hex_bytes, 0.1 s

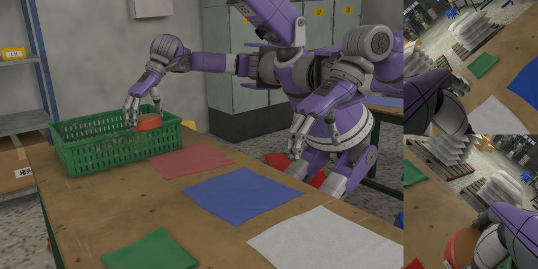R -182 287 1026, 1 100 0, -73 1 -68, 82, tips 14 0 126, 21 95 126, 4 98 126, -13 94 122. L 209 271 676, 0 100 1, 93 0 38, 96, tips 15 12 123, 21 -106 124, 4 -106 125, -13 -107 122. Camera 471, -2 32 95, 100 7 0

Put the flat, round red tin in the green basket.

6DC81F7FD8067F784B4E7800800800800800800800800800800800800800800800800800800000800800800800800800800800800800800800
